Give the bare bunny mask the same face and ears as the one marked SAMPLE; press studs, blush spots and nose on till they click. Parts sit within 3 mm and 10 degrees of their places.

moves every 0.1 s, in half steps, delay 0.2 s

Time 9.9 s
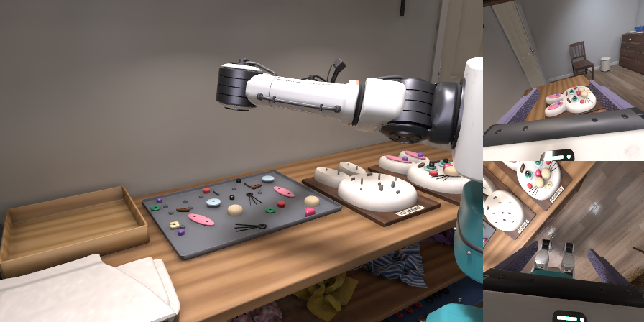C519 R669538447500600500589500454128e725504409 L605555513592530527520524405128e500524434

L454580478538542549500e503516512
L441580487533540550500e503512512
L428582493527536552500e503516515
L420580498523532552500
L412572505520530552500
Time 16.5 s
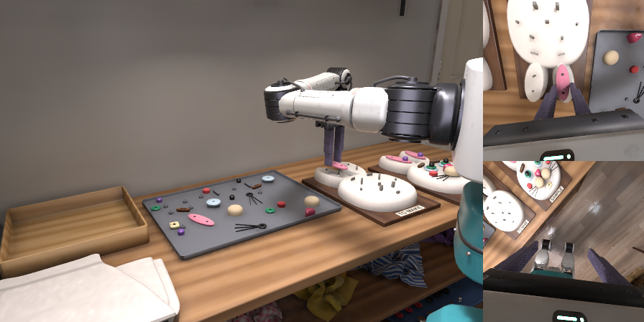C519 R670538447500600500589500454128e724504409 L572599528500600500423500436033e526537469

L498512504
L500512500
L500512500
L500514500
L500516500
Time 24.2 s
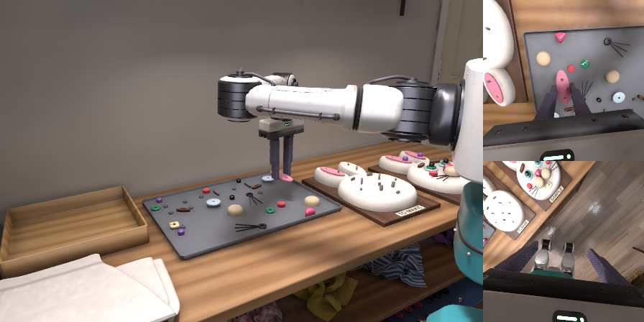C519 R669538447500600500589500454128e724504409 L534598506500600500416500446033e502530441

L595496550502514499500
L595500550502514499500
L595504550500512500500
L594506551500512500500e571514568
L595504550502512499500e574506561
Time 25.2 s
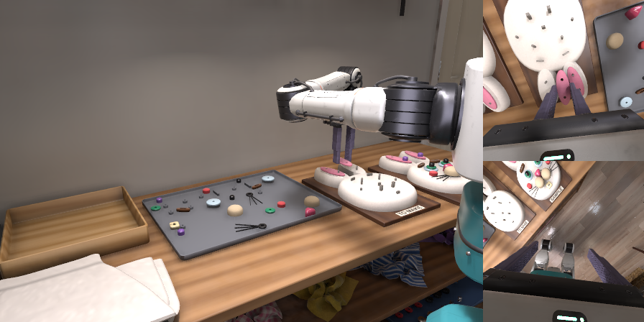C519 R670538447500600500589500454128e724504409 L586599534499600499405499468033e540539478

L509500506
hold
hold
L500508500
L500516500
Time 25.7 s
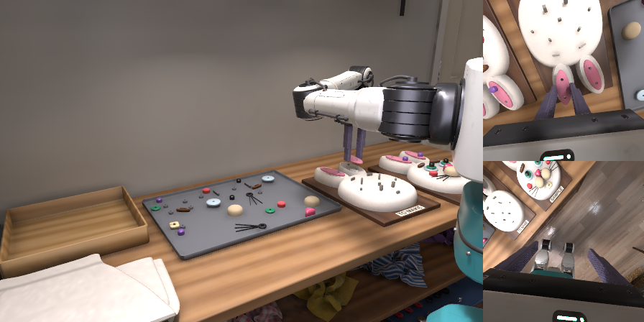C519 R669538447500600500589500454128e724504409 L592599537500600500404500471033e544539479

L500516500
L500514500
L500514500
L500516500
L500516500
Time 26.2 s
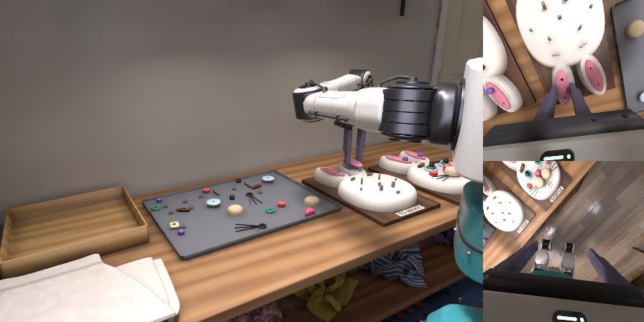C519 R669538447500600500589500454128e725504409 L592603537500600500404500471033e545540479

L500514500
L500508500
hold
hold
L500500500500500500514
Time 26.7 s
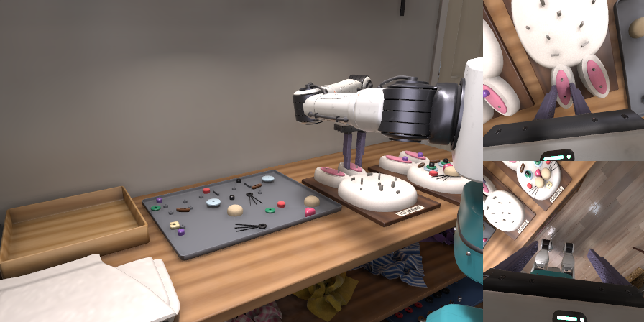C519 R670538447500600500589500454128e725504409 L592606537500600500404500471033e545541479

L500500500500500500509
hold
hold
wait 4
L496472498500496500500
L488446493500490500503
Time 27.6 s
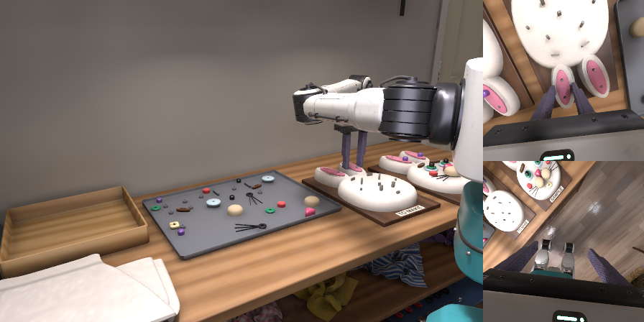C519 R669538447500600500589500454128e725504409 L592606537500600500404500471042e545541479

L459450474500472500500
L427472455500454500500
L407490446500446500500
L405500443500444500493
L405504443497444499500
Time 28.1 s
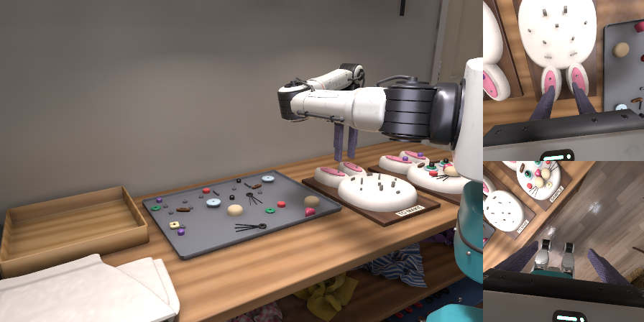C519 R669538447500600500589500454128e725504409 L578596529500600501418500443045e529538472

L405504443497444499492
L405506443499444498500
L405506443499446498500
L405508443498446501500
L406510442498446501500
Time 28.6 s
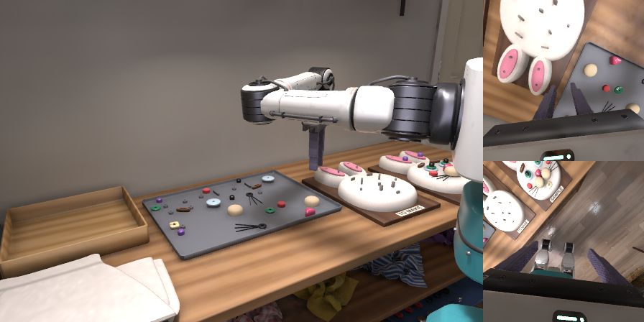C519 R669538447500600500589500454128e725504409 L549598512500600501463501407037e508533451

L408510444497446499500e458472415
L406510445499446498497e466476417
L406510445500446500507e473478415
L406512445500446500500
L408512444498446501500
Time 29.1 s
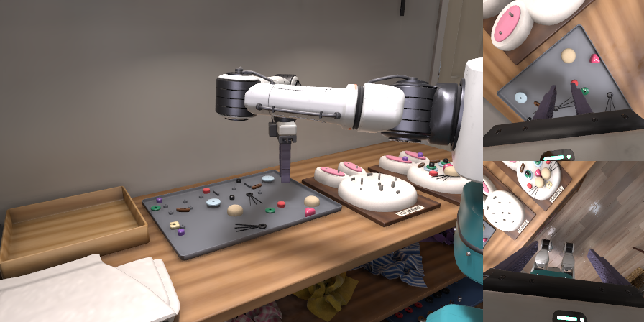C519 R669538447500600500589500454128e724504409 L523601496500600501515501401037e497526427

L406510445498444501505
L405510443500446500500
L405510443500446500506e499486436
L406510445500446500500e501492447
L406512445500446500500e502494453
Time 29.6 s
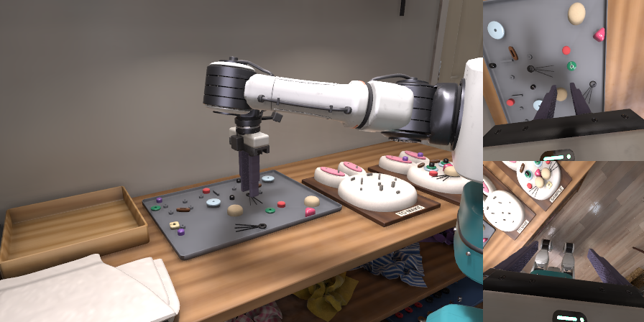C519 R670538447500600500589500454128e724504409 L497604480500600500563500423030e495520408

L406512445498446501500e503498457
L406510445498446501500
L406510445500446500500
L409510445501446502503
L421508454499454503500
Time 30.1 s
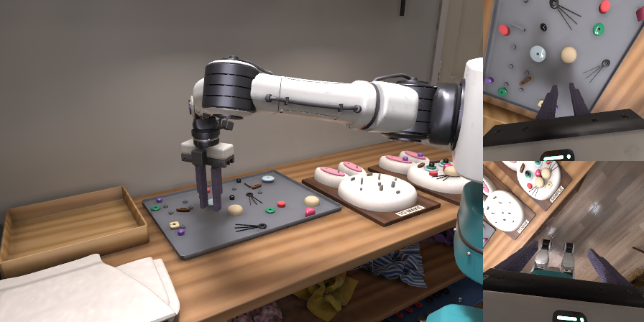C519 R669538447500600500589500454128e724504409 L473606466501600500592499460030e496519397

L440506463498466501500e500508493
L465504480500482500500
L489502495501494502503
L500500500499500503503
L500500500498500501503
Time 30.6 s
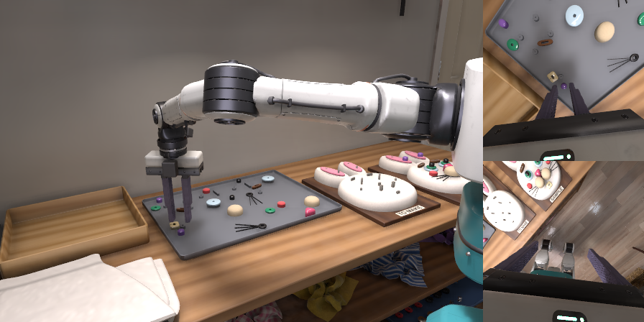C519 R669538447500600500589500454128e724504409 L460608458500600501599500486030e496520395

L500500500500500500494
hold
hold
hold
L499516496
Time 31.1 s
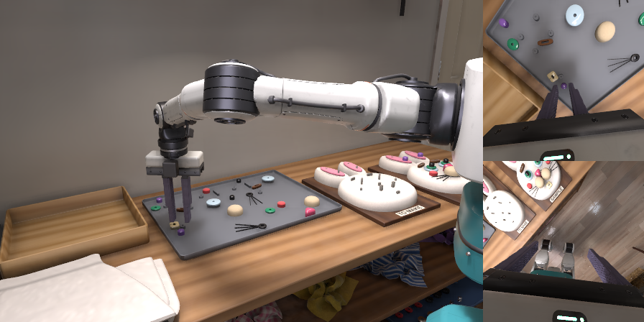C519 R670538447500600500589500454128e724504409 L460608458500600500599500486027e496520395

L499532491
L499534496
L500528500500500500494
L500518500
L500510500
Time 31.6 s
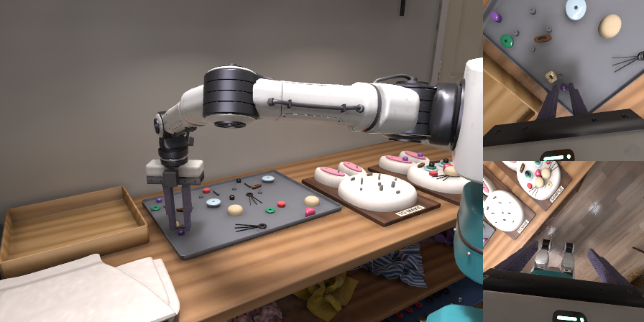C519 R669538447500600500589500454128e724504409 L460615457500600500599500486027e496522395

hold
hold
L500500500500500500496
hold
L500500500500500500491
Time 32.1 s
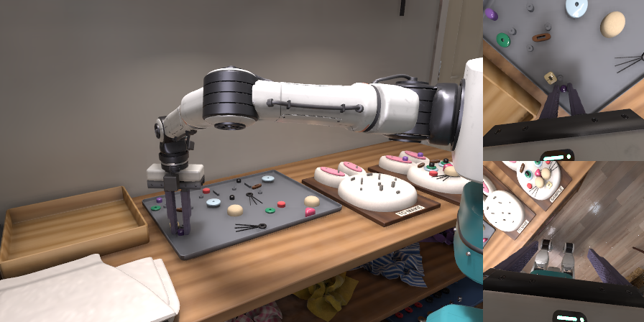C519 R670538447500600500589500454128e724504409 L460616457500600500599500486017e496522396

hold
hold
hold
L502474499
L507448503
L534444518e504480492
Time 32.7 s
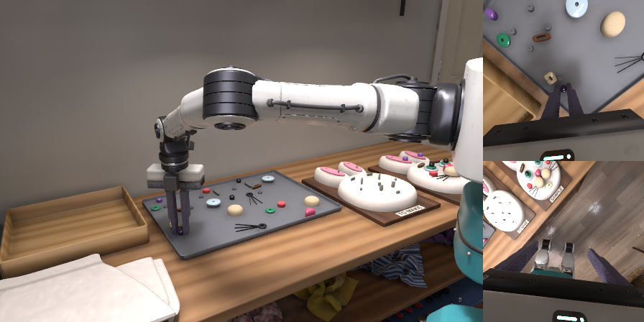C519 R669538447500600500589500454128e724504409 L460614457500600500599500486017e496521395

L565456536e503482501
L583472546e501484512
L591486550e499490520
L592492552
L592492552
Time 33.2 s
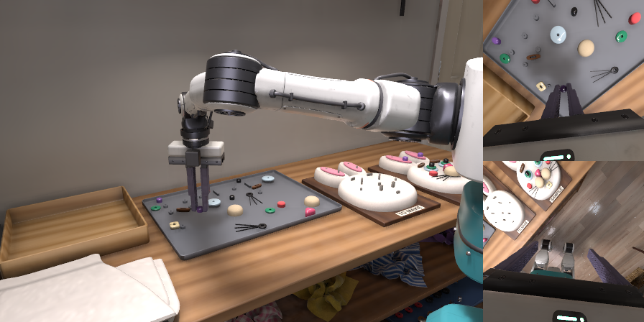C519 R670538447500600500589500454128e724504409 L477603466499600500599501486017e497516396

L592492552
L592492552e497506545
L592492552e497512550
L592492552e499514556
L591492550e500520562
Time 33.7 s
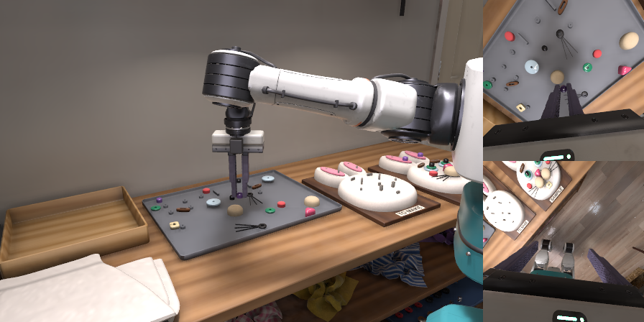C519 R670538447500600500589500454128e724504409 L503601481499600500599501486017e496516408

L589492551
L592492552
L592492552
L592492552
L591492550
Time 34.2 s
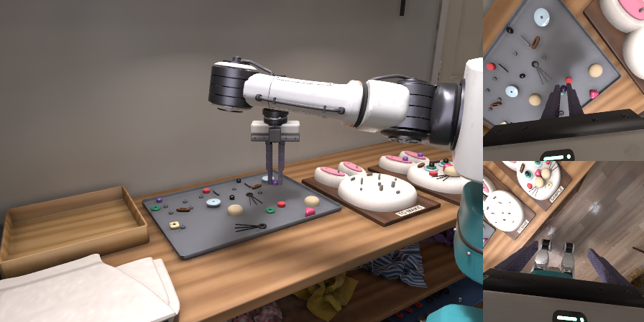C519 R670538447500600500589500454128e724504409 L528599495500600500599500486017e498523427

L589492551
L592492552
L592496552
L590500553
L590504553
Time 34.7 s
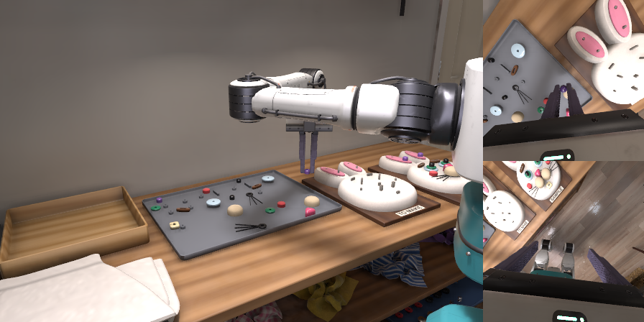C519 R669538447500600500589500454128e724504409 L554597510500600500599500486017e508534451

L588508550e569528572
L576506543e561518556
L558504533e548510540
L531504518
hold
